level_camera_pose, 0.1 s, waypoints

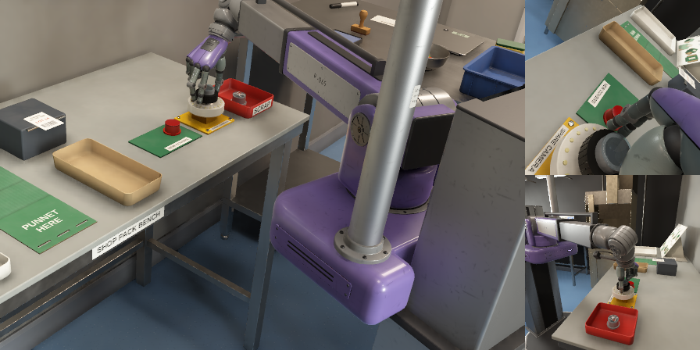R -54 698 1540, 0 100 0, -54 0 -84, 68, tips 15 6 122, 23 89 123, 6 89 123, -9 31 79, -18 32 70. Base. Camera 776, 6 51 86, 99 -12 0
R486675635500600500446500416068t500500500i500500500m500500500r500500500l500500500 B500500500

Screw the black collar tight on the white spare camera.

R487675635500600499446500416054t500509500i500494500m500491500r500500499 B500501500
